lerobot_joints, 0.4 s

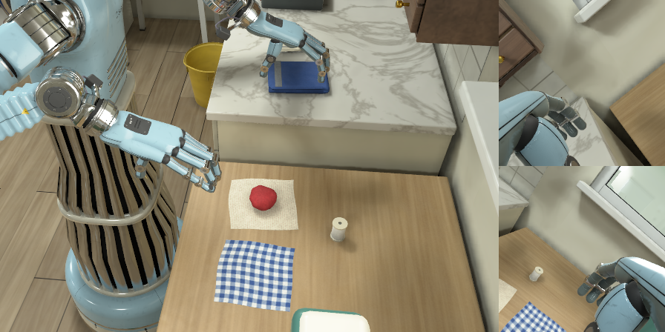R joints -46 65 62 143 76 -61 23, 325 -381 276, 0 0 -100, 100 0 0, 108, tips 16 23 126, 25 155 127, 7 155 127, -11 156 122, -28 156 103. L joints 83 41 -67 120 40 -97 90, 523 -16 256, 0 0 -100, -100 0 0, 108, tips 16 -23 126, 25 -155 127, 6 -155 127, -11 -156 122, -28 -156 103. Torso joints 403. Camera 522 -1008 939, -7 70 -71, 100 10 0
{"right_j1.pos": -46.2, "right_j2.pos": 64.8, "right_j3.pos": 61.7, "right_j4.pos": 142.8, "right_j5.pos": 75.5, "right_j6.pos": -61.4, "right_j7.pos": 23.4, "right_grip.pos": 100, "right_thumb_x.pos": 16.1, "right_thumb_y.pos": 22.8, "right_thumb_z.pos": 126.3, "right_index_x.pos": 24.9, "right_index_y.pos": 155.3, "right_index_z.pos": 127.3, "right_middle_x.pos": 6.6, "right_middle_y.pos": 155.1, "right_middle_z.pos": 127.3, "right_ring_x.pos": -11.4, "right_ring_y.pos": 155.8, "right_ring_z.pos": 122.5, "right_little_x.pos": -28.0, "right_little_y.pos": 155.9, "right_little_z.pos": 103.0, "left_j1.pos": 82.7, "left_j2.pos": 40.5, "left_j3.pos": -66.6, "left_j4.pos": 120.1, "left_j5.pos": 39.9, "left_j6.pos": -97.1, "left_j7.pos": 90.4, "left_grip.pos": 100, "left_thumb_x.pos": 16.1, "left_thumb_y.pos": -22.9, "left_thumb_z.pos": 126.4, "left_index_x.pos": 24.9, "left_index_y.pos": -155.2, "left_index_z.pos": 127.3, "left_middle_x.pos": 6.5, "left_middle_y.pos": -155.2, "left_middle_z.pos": 127.3, "left_ring_x.pos": -11.3, "left_ring_y.pos": -155.9, "left_ring_z.pos": 122.4, "left_little_x.pos": -28.0, "left_little_y.pos": -155.7, "left_little_z.pos": 103.1, "t1.pos": 402.6}

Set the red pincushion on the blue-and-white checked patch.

{"right_j1.pos": -44.2, "right_j2.pos": 67.3, "right_j3.pos": 56.5, "right_j4.pos": 141.4, "right_j5.pos": 71.6, "right_j6.pos": -59.5, "right_j7.pos": 25.7, "right_grip.pos": 87, "right_thumb_x.pos": 16.1, "right_thumb_y.pos": 33.2, "right_thumb_z.pos": 128.4, "right_index_x.pos": 24.9, "right_index_y.pos": 143.3, "right_index_z.pos": 127.3, "right_middle_x.pos": 6.6, "right_middle_y.pos": 143.1, "right_middle_z.pos": 127.3, "right_ring_x.pos": -11.4, "right_ring_y.pos": 143.8, "right_ring_z.pos": 122.5, "right_little_x.pos": -28.0, "right_little_y.pos": 146.6, "right_little_z.pos": 106.2, "left_j1.pos": 82.7, "left_j2.pos": 40.4, "left_j3.pos": -66.7, "left_j4.pos": 119.9, "left_j5.pos": 39.9, "left_j6.pos": -97.0, "left_j7.pos": 90.3, "left_grip.pos": 100, "left_thumb_x.pos": 16.1, "left_thumb_y.pos": -22.9, "left_thumb_z.pos": 126.4, "left_index_x.pos": 24.9, "left_index_y.pos": -155.2, "left_index_z.pos": 127.3, "left_middle_x.pos": 6.5, "left_middle_y.pos": -155.2, "left_middle_z.pos": 127.3, "left_ring_x.pos": -11.3, "left_ring_y.pos": -155.9, "left_ring_z.pos": 122.4, "left_little_x.pos": -28.0, "left_little_y.pos": -155.7, "left_little_z.pos": 103.1, "t1.pos": 402.6}
